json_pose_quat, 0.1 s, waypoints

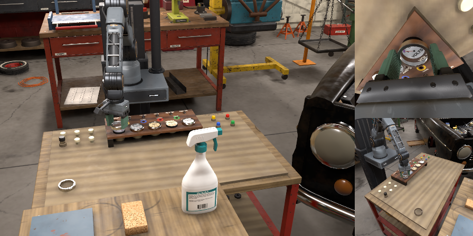R 479 -67 102, 1 -1 -100, -57 -82 0, 59. Base. Camera 1925 -63 845, -88 15 -45, 17 98 0
{"arm": {"position": [0.479, -0.067, 0.102], "rotation": [0.001, 0.955, -0.298, 0.005], "gripper": 0.059}, "base": [0.000, 0.000, 0.000]}

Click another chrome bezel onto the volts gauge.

{"arm": {"position": [0.476, -0.064, 0.099], "rotation": [0.004, 0.955, -0.298, 0.002], "gripper": 0.045}}
